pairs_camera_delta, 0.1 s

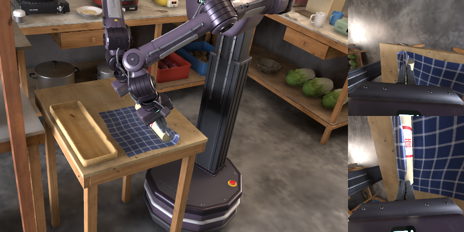R -138 -61 1404, 29 65 71, -81 56 -19, 2. L -35 42 1265, 29 65 70, -80 56 -19, 2. Camera 774, 12 -84 -54

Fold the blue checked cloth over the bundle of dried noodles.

R: position x=+1 y=+1 z=+0 grip=+1 | L: position x=+1 y=+0 z=+0 rotation rx=+0.0 ry=+0.0 rz=-0.1 grip=+1
